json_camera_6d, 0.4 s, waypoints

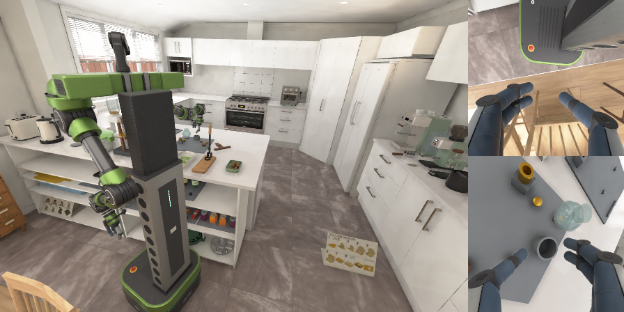R -389 -269 1974, -43 63 64, -41 -77 49, 55, tips 0 -37 145, 12 35 146, -12 35 146. L -667 448 1107, -4 90 43, 86 25 -44, 40, tips 0 29 145, 12 -28 146, -12 -28 146. Base. Camera 1675, 4 -90 -44
{"right": {"position": [-0.389, -0.269, 1.974], "rotation": [-0.807, 0.053, -0.588, -0.407, -0.772, 0.488], "gripper": 0.055, "thumb": [0.000, -0.037, 0.145], "index": [0.012, 0.035, 0.146], "middle": [-0.012, 0.035, 0.146]}, "left": {"position": [-0.667, 0.448, 1.107], "rotation": [0.509, -0.352, 0.786, 0.860, 0.254, -0.443], "gripper": 0.040, "thumb": [0.000, 0.029, 0.145], "index": [0.012, -0.028, 0.146], "middle": [-0.012, -0.028, 0.146]}, "base": [0.000, 0.000, 0.000]}

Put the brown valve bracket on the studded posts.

{"right": {"position": [-0.273, -0.219, 1.943], "rotation": [-0.451, 0.288, -0.845, -0.780, -0.588, 0.216], "gripper": 0.055, "thumb": [0.000, -0.037, 0.145], "index": [0.012, 0.036, 0.146], "middle": [-0.012, 0.036, 0.146]}, "left": {"position": [-0.667, 0.448, 1.107], "rotation": [0.509, -0.352, 0.785, 0.860, 0.253, -0.444], "gripper": 0.040, "thumb": [0.000, 0.029, 0.145], "index": [0.012, -0.027, 0.147], "middle": [-0.012, -0.027, 0.147]}, "base": [0.000, 0.000, 0.000]}
